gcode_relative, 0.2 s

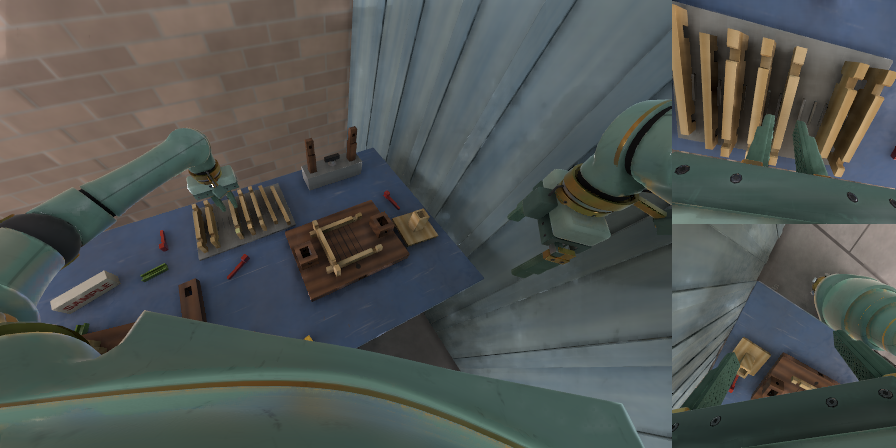R 364 -279 262, 1 0 -100, -98 17 0, 110. L 472 400 83, 0 0 -100, -57 82 0, 23. Base. Camera 118 12 614, 54 9 -84, 17 -99 0

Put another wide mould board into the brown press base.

T2 G91 G1 X0.4 Y1.3 Z-2.4
